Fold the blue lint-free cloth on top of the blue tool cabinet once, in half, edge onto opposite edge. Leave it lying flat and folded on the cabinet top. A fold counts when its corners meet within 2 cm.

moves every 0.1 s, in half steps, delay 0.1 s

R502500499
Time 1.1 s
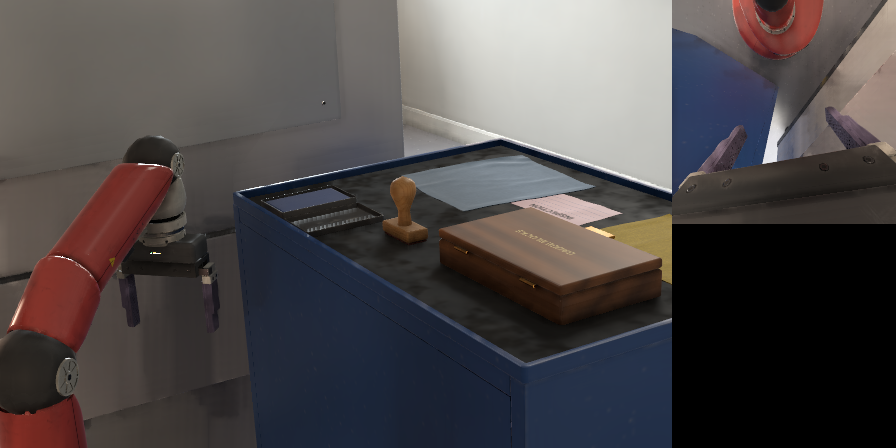C518 R436649609500600500405500532110e407628536

R502496499
R502484499e500484500
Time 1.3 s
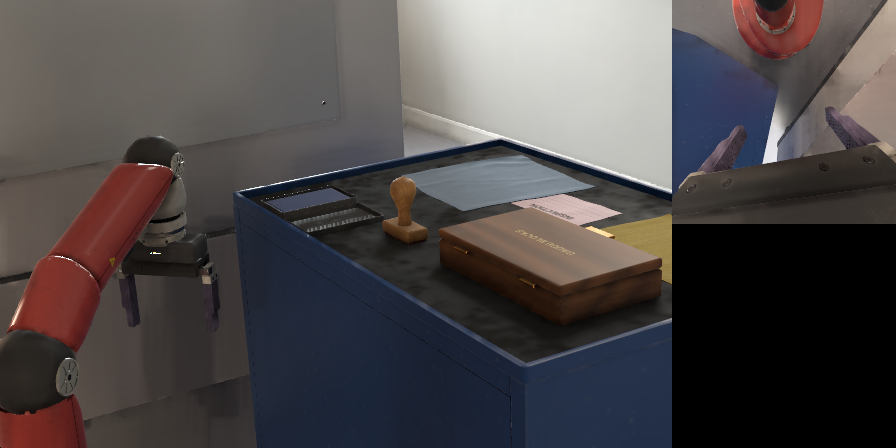C518 R436649609500600500405500532110e407628536

R499468498e499468498
R499456498e500458500
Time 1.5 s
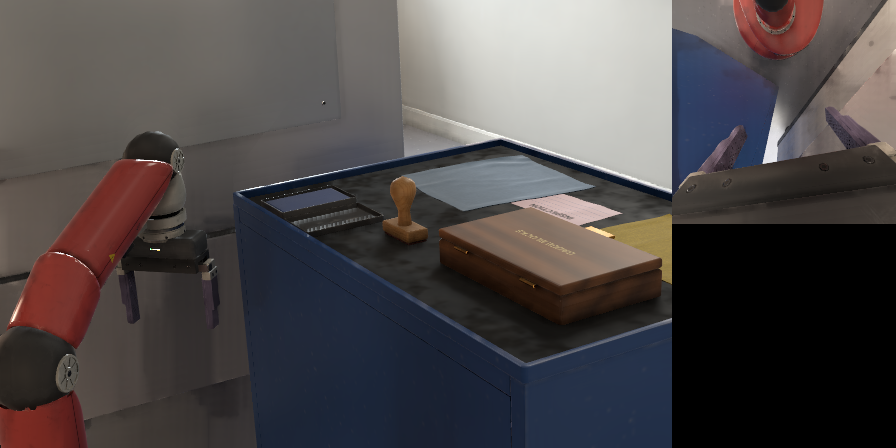C518 R436646609500600500405500532110e407627537

R502446499e502458506
R502448499e501458504
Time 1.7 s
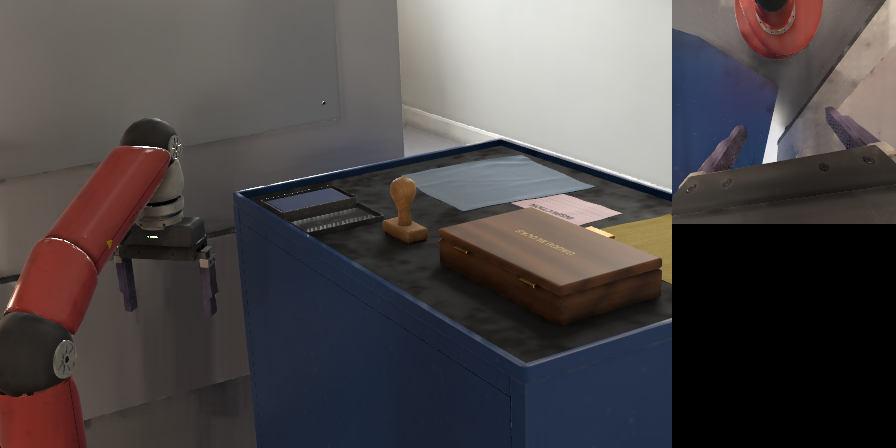C518 R436641609500600500405500532110e407623537

R502456499e500458500
R501458497e500458500
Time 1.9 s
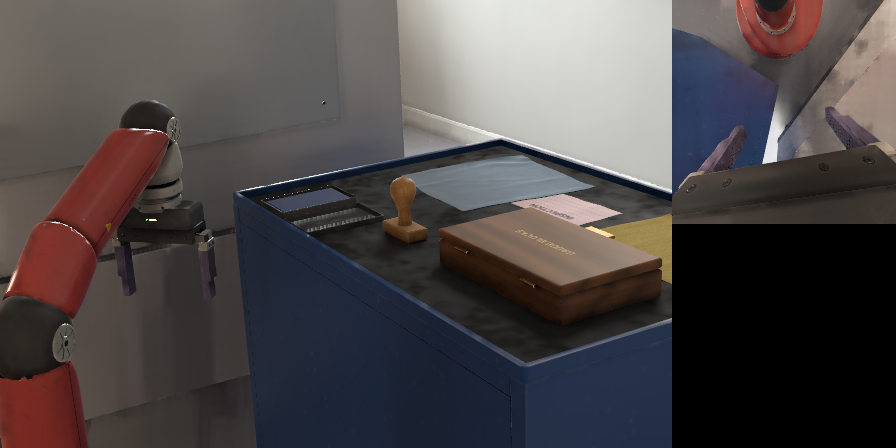C518 R436636609500600500405500532110e408618537

R502458499e500458500
R502460499e499458498
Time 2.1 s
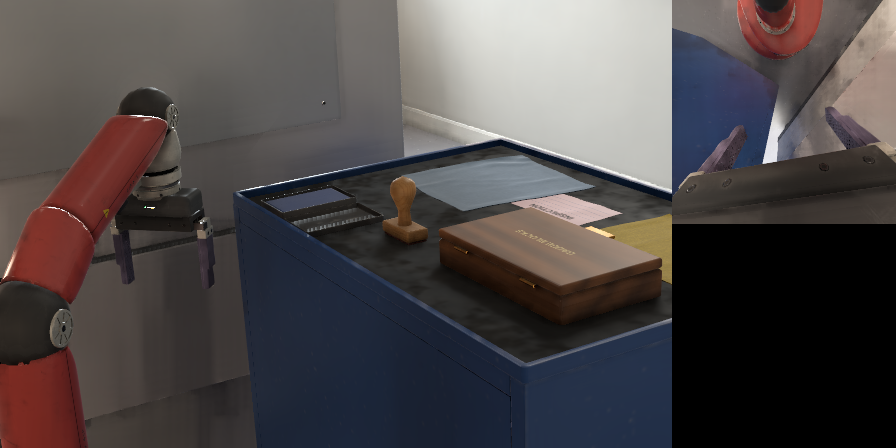C518 R436631609500600500405500532110e408614537

R500458500e500458500
R499458498e499458498
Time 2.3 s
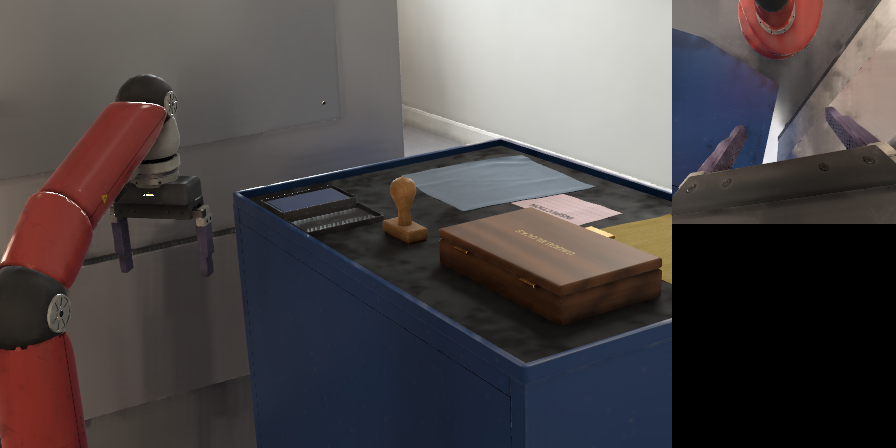C518 R436627609500600500405500532110e408610537

R501460497e499458498
R502466499e499458496
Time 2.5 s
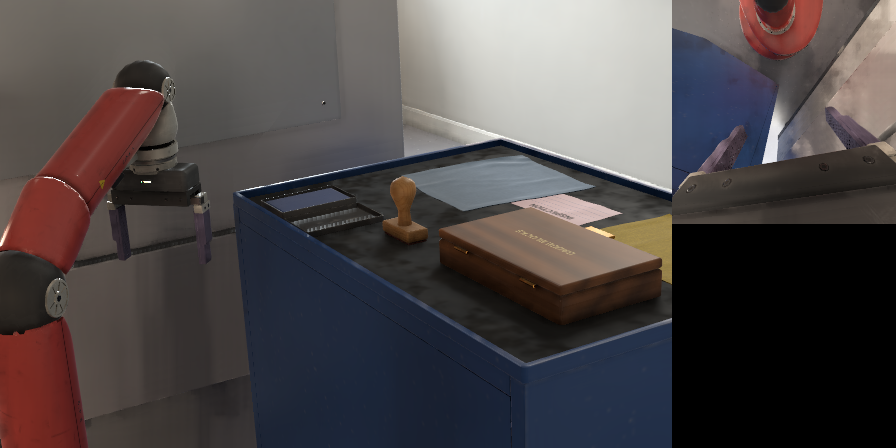C518 R436624609500600500405500532110e408605537

R502476499e498466494
hold
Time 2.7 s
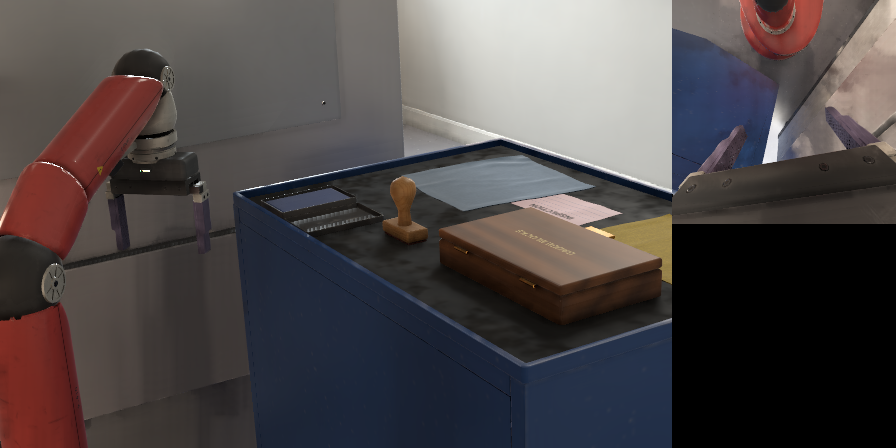C518 R436619609500600500405500532110e408601537

hold
hold
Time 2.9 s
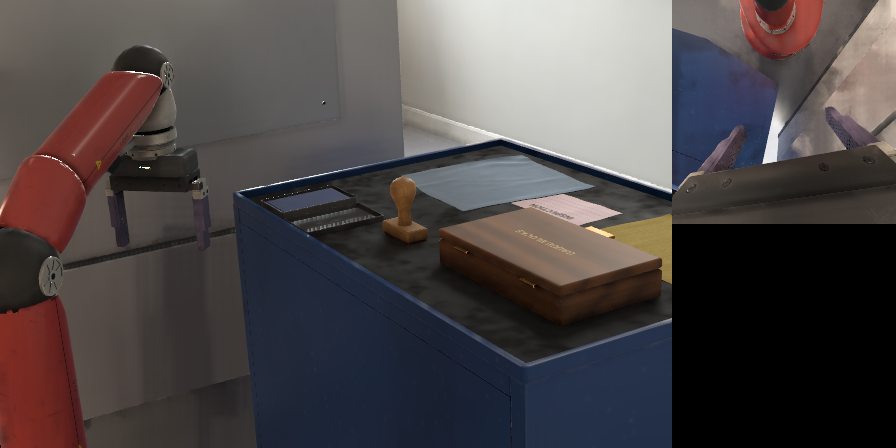C518 R436619609500600500405500532110e407598536

hold
R507488501507500497500
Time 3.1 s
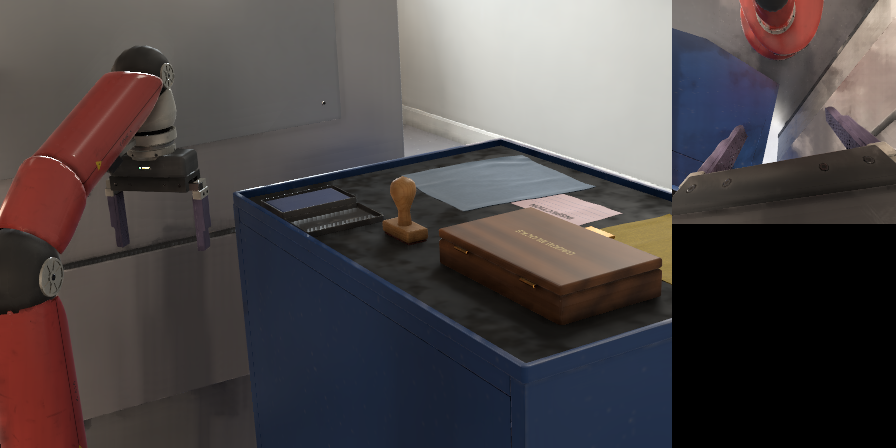C518 R436619609500600500405500532110e407599536

R512478504516500496500
R517470504521502494500
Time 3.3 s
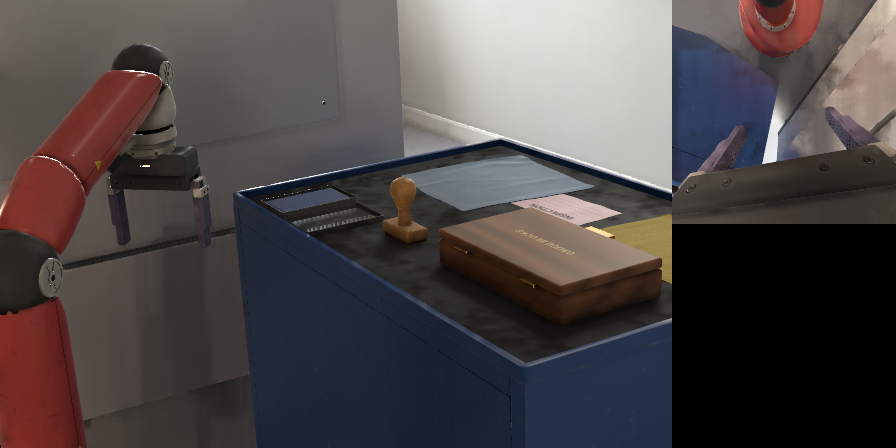C518 R437618610502600503405500532110e407599536

R524464506523502493491
R539448512522502491500
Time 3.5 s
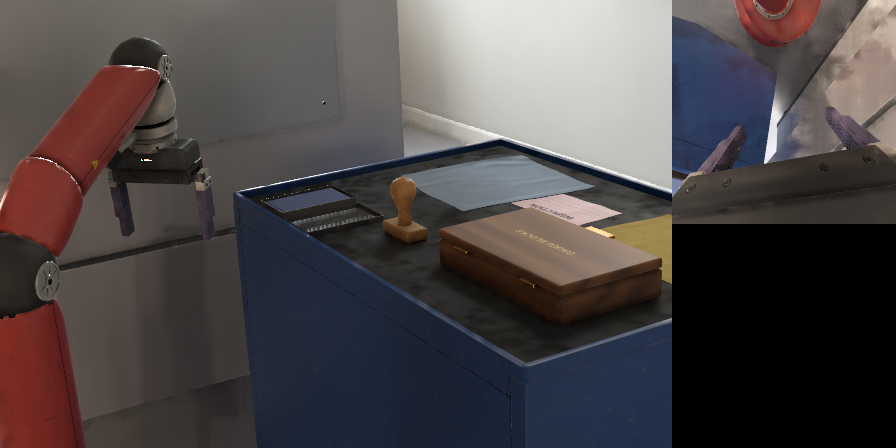C518 R438614610504599511405500532109e407599534

R558432522520502492485
R574430529519502493500
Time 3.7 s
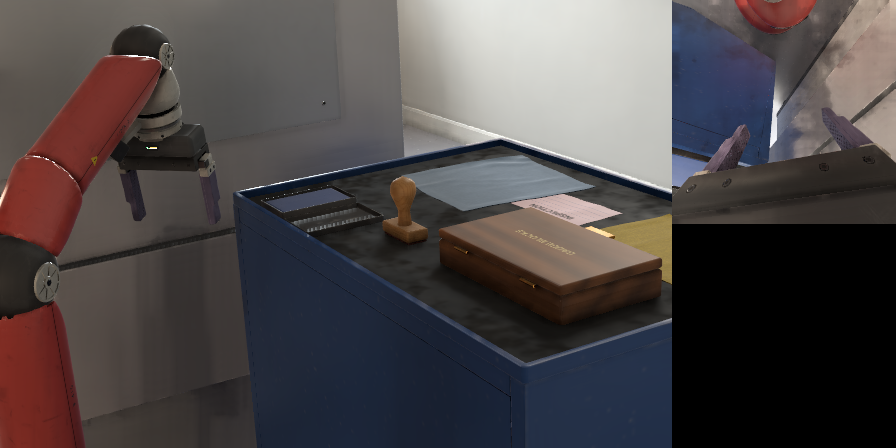C518 R443608612507598519406500533094e407599534

R583436529519504493484
R588444532519504493500
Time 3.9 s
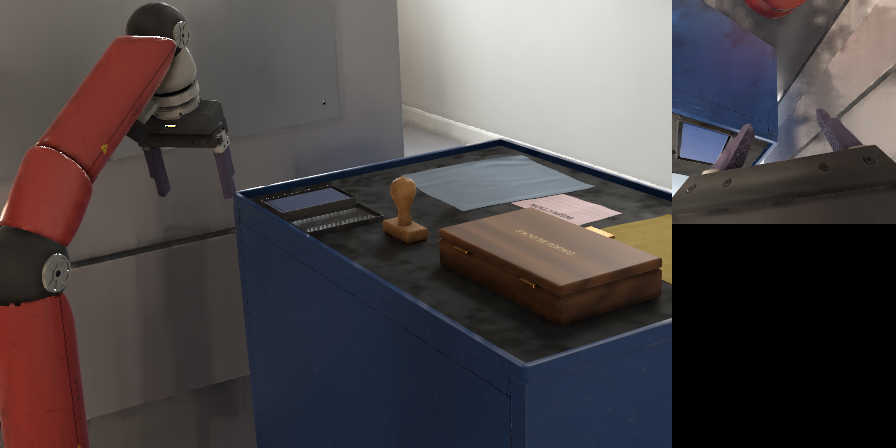C518 R451601615509596525406500534080e409598540

R593452534519504493482
R597464537519502493500
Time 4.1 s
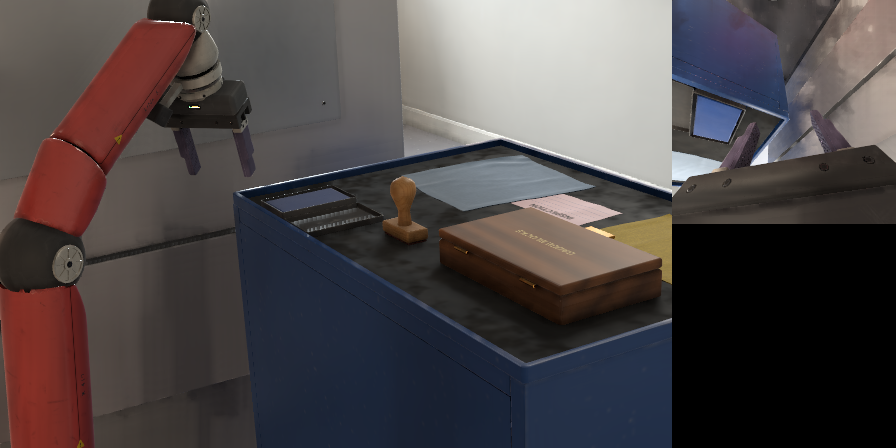C518 R460595618512594532406500535064e412598548

R599472538519504493482
R601478537519504493500
